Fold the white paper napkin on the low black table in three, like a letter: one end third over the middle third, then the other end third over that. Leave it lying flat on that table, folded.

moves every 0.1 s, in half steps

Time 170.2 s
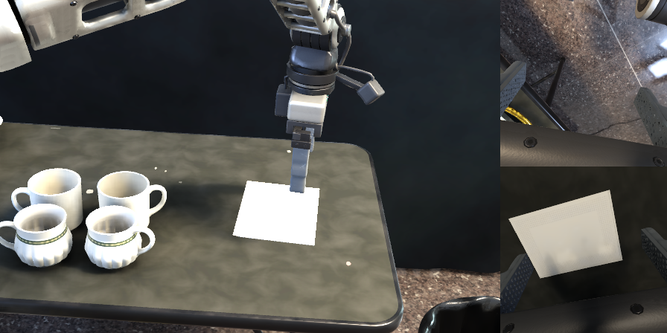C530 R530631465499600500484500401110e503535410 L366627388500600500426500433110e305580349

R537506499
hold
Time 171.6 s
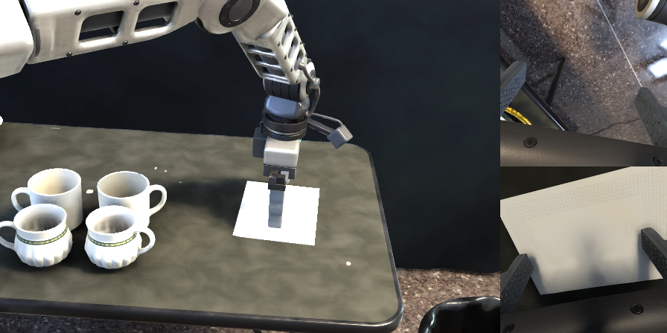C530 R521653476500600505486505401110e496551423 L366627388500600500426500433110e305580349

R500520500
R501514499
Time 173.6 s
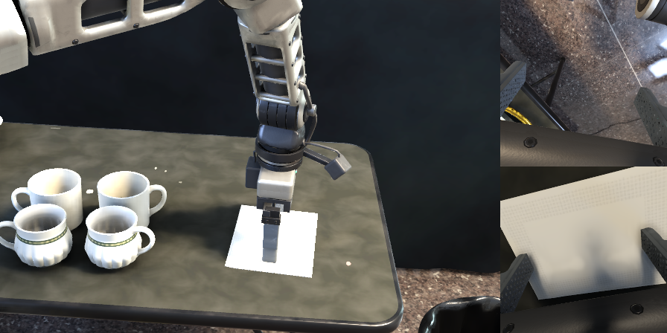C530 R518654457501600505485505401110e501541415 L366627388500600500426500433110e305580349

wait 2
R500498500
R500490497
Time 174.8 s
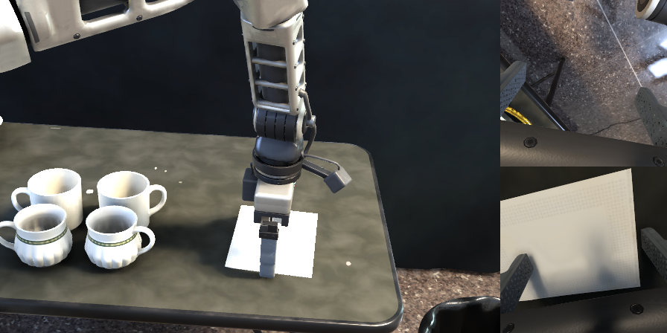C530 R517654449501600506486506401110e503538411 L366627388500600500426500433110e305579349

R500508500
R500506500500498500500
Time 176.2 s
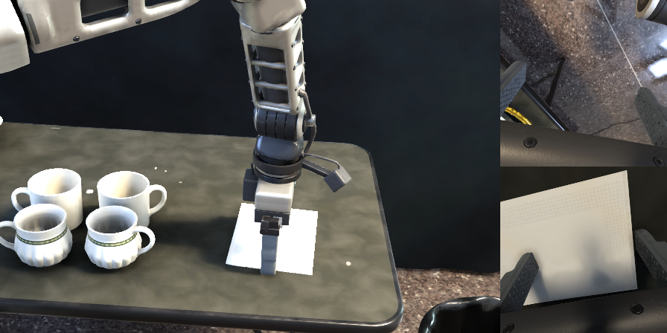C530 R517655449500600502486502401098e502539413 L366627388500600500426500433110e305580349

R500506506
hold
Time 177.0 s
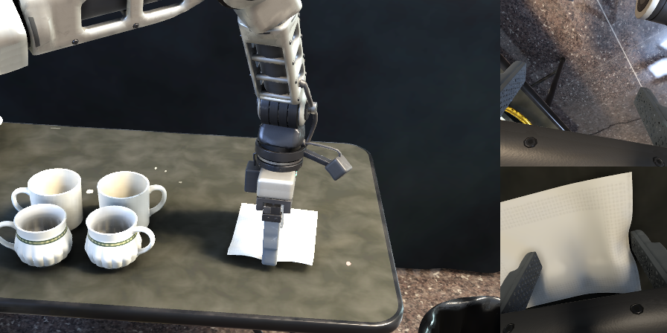C530 R518654450499600491486491401091e501542416 L366627388500600500426500433110e305580349

R500498503484500504500
R498498504483500502496
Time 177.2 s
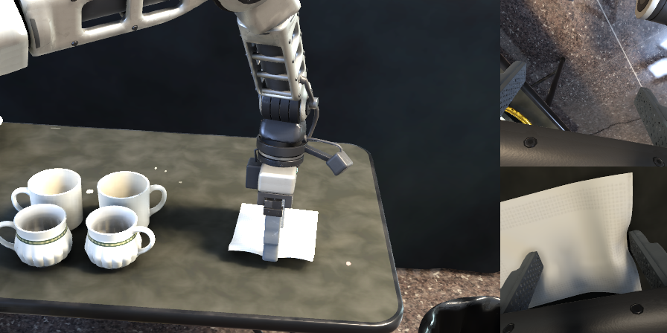C530 R518653451498599486486486402088e500543417 L366627388500600500426500433110e305580349

R498498504484500501500
R500498506486500502495
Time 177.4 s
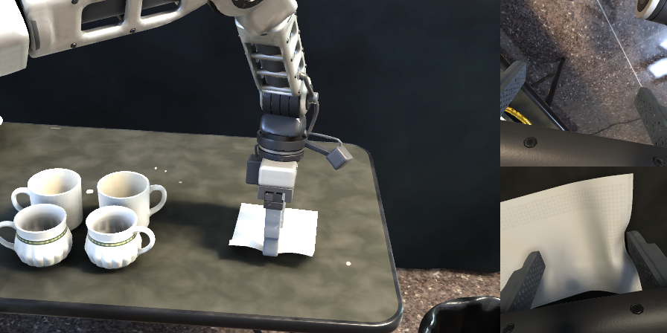C530 R518653451498598481486480403084e500545419 L366627388500600500426500433110e305580349

R500500506486500502500
R500500506487500501495
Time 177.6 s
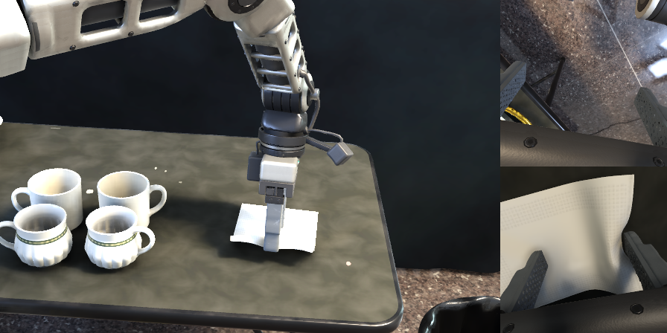C530 R518652452497597476486476404078e498547420 L366627388500600500426500433110e305580349

R498500507490500501500
R498500507491500503494
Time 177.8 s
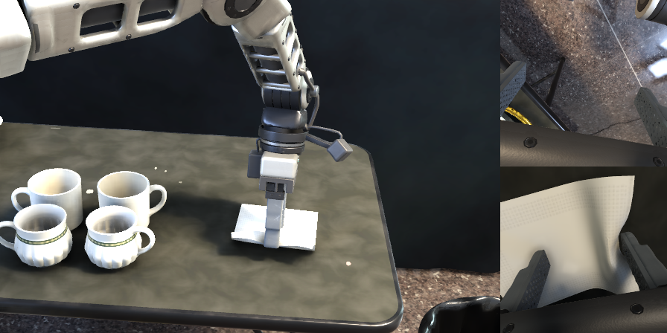C530 R518652453497596473486472405073e497548422 L366627388500600500426500433110e305580349

R500502508493500501500
R501502507496500501493
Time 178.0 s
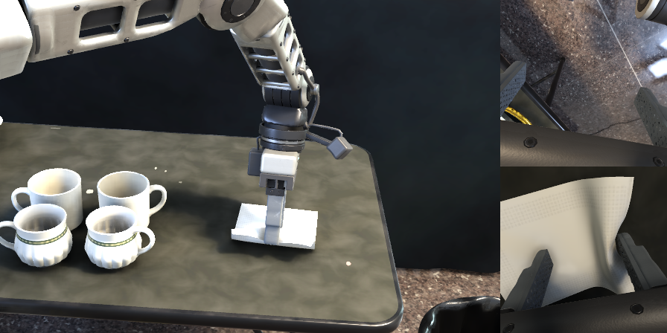C530 R518652454496595470486470406066e496550423 L366627388500600500426500433110e305580349

R501504507500500500500
R503504506501500499495
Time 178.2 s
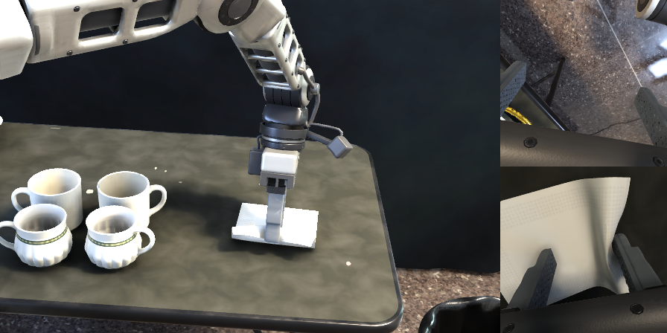C530 R518652454496595470487470406059e496551424 L366627388500600500426500433110e305580349

R501506507504500499500
R500506506507500499500
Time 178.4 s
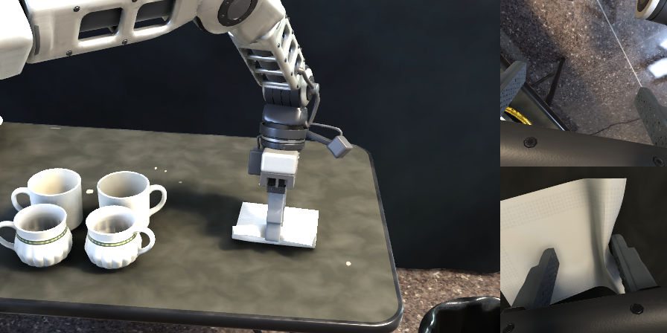C530 R518653455496596471486471405054e496551424 L366627388500600500426500433110e305579349

R500506503
R499504501503500500500
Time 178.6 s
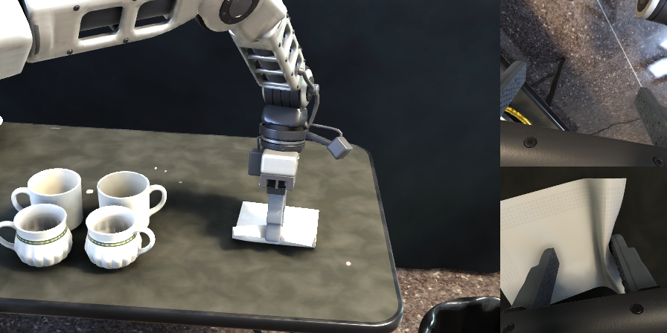C530 R518653455497596473486473405054e496550423 L366627388500600500426500433110e305579349

hold
hold
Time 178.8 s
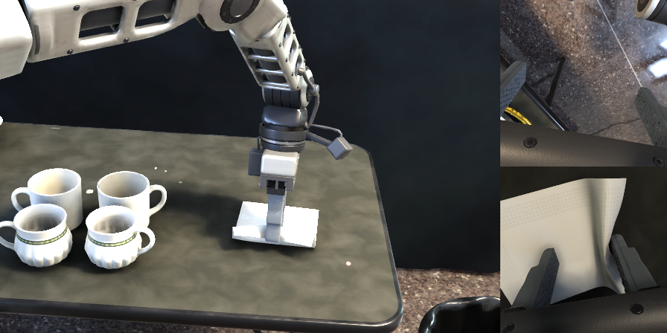C530 R518653455497597474486474404054e496550423 L366627388500600500426500433110e305580349

R499502499493500501500
R496500493486500502505
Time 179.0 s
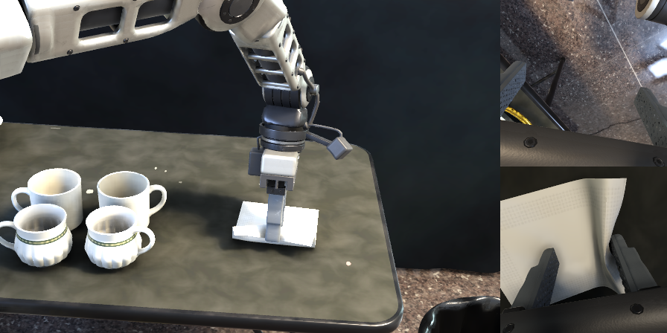C530 R518653455496596473486472405054e496551424 L366627388500600500426500433110e305580349

R491498484483500502500
R484498474483498502500
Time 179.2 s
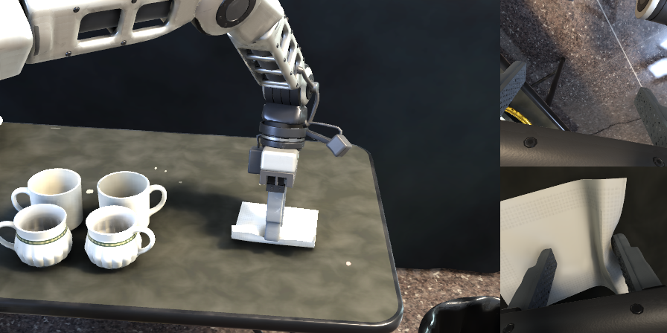C530 R518652454496594467486467407059e495552425 L366627388500600500426500433110e305580349

R480500467483498502500
R479500462483500502505
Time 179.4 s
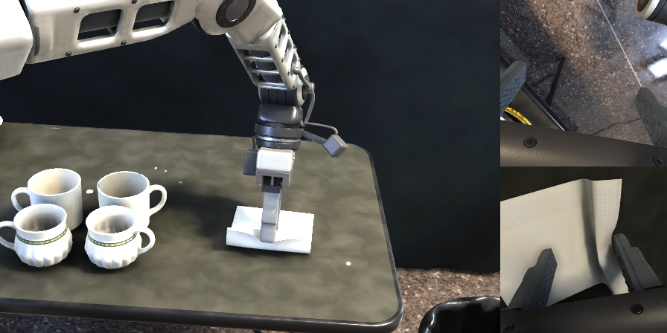C530 R516652451495593462487462408058e495551425 L366627388500600500426500433110e305580349

R477500461484500504500
R477500461486500502500
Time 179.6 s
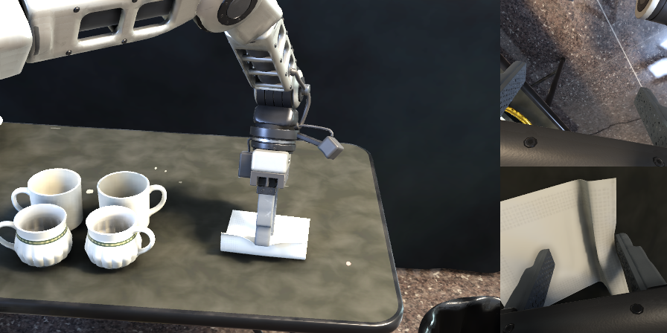C530 R514651448494591458487458410063e496550424 L366627388500600500426500433110e305580349

R479502465487500501500
R484502471489500502500
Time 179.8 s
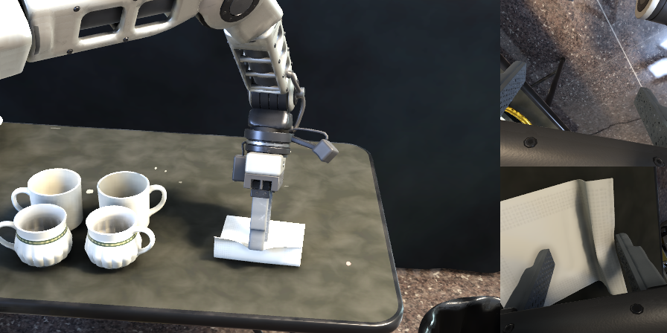C530 R512651444494589455487454412063e497549423 L366627388500600500426500433110e305580349

R488502481
R493504487493500501500
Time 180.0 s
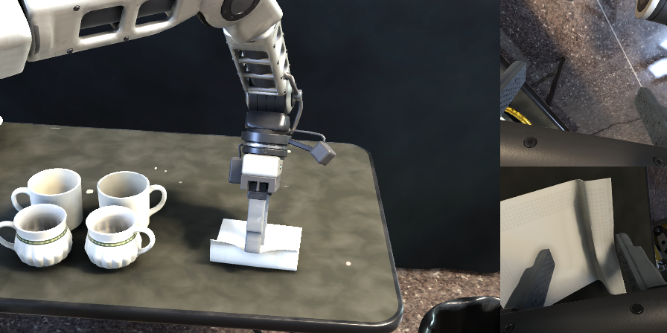C530 R510650442493588453488452413063e497549423 L366627388500600500426500433110e305580349

hold
R497504494
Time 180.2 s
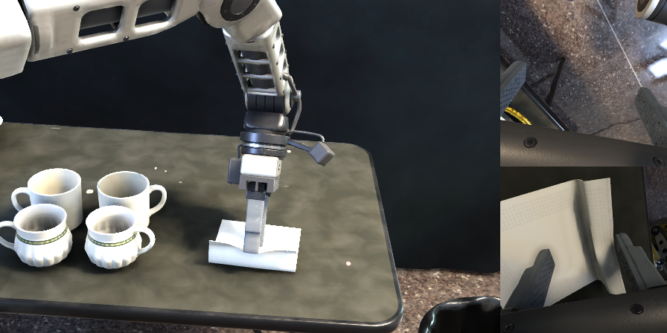C530 R510650442493587452487451414063e497549423 L366627388500600500426500433110e305580349

hold
hold
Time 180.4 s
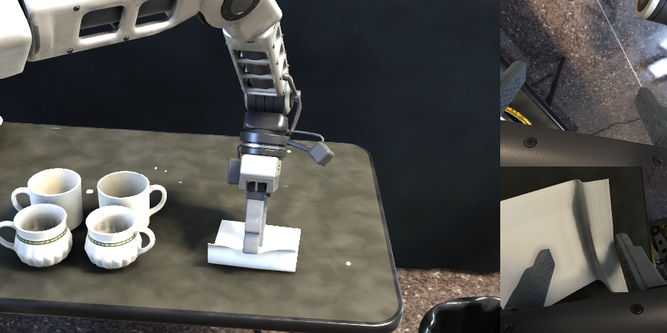C530 R510650442493587452487451414063e497549423 L366627388500600500426500433110e305580349

R499502499489500502500
R499500501479500503494
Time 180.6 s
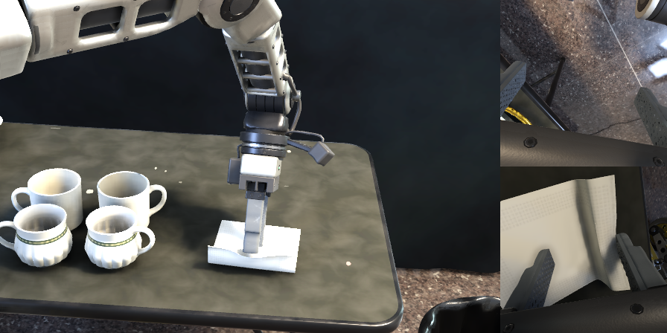C530 R510650442493586450488449415063e496550424 L366627388500600500426500433110e305580349

R501500504473498503500
R501502507476498503490
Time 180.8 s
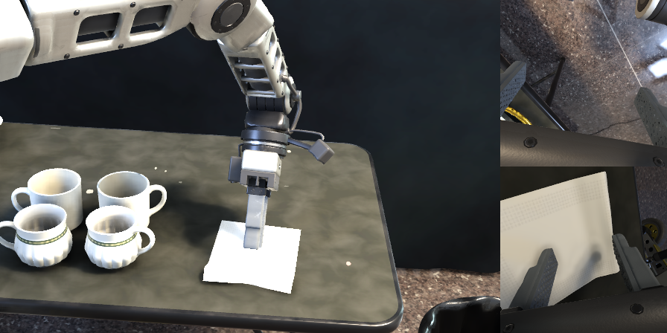C530 R510650442492581442489441420056e493555427 L366627388500600500426500433110e305580349

R503504509480500502500
R501502510483500502489
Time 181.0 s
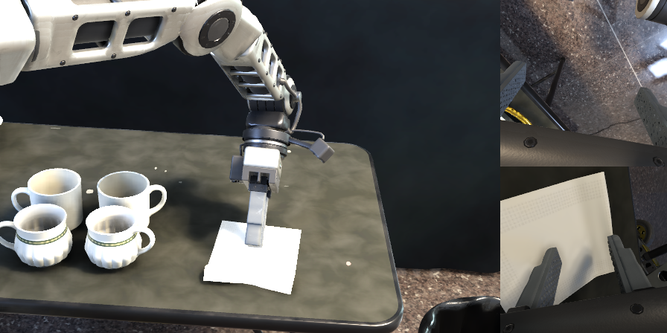C530 R510650443491576436489435425048e489561430 L366627388500600500426500433110e305580349

R501506510487500501500
R500508508494500500490
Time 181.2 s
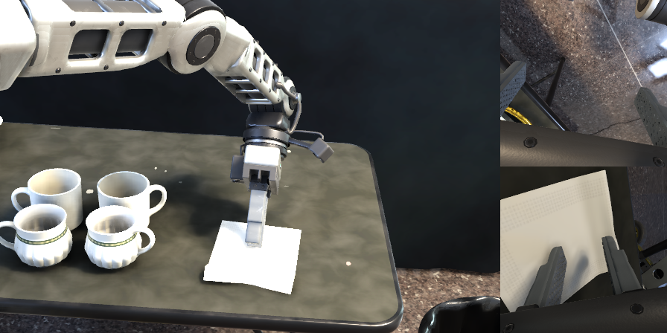C530 R510650445490573432490431428037e485568432 L366627388500600500426500433110e305580349

R500510508
R501510507504500499492
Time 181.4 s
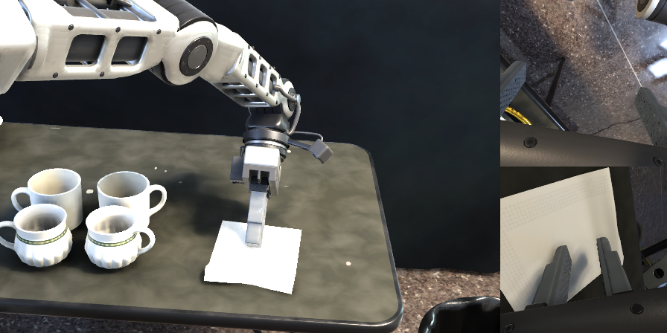C530 R510651445491573432490431428027e483571433 L366627388500600500426500433110e305579349

R501510507507500499500
R501506507507500499500
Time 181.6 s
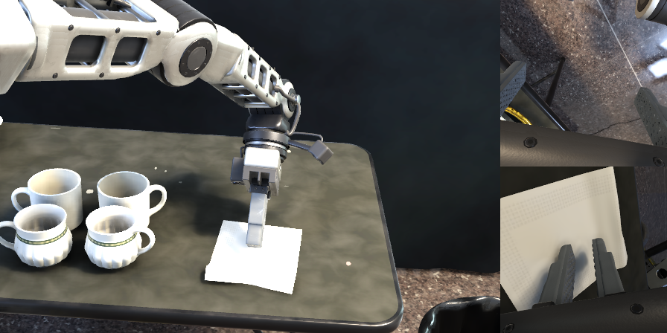C530 R511652446491574433489433427019e483570433 L366627388500600500426500433110e305579349

hold
R500506503
